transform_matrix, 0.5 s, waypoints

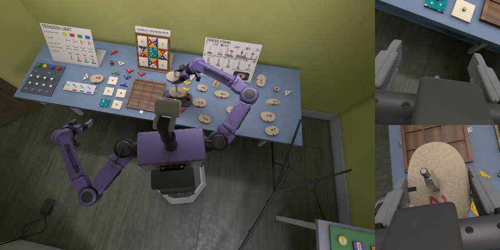R 546 -43 299, 18 69 -70, 97 -26 0, 82. L 295 558 248, 71 -6 -71, -9 -100 0, 94. Base. Camera -198 -67 1331, 36 -2 -93, -8 -100 -1
right matrix: 0.186 0.965 0.183 0.546 0.678 -0.261 0.688 -0.043 0.712 -0.004 -0.703 0.299; gripper: 0.082
left matrix: 0.703 -0.087 0.706 0.295 -0.060 -0.996 -0.063 0.558 0.709 0.002 -0.705 0.248; gripper: 0.094
base: 0.000 0.000 0.000

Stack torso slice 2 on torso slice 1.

right matrix: 0.183 0.967 0.177 0.546 0.679 -0.255 0.689 -0.043 0.711 -0.006 -0.703 0.169; gripper: 0.072
left matrix: 0.705 -0.086 0.704 0.295 -0.060 -0.996 -0.062 0.557 0.707 0.002 -0.707 0.248
base: 0.000 0.000 -0.001
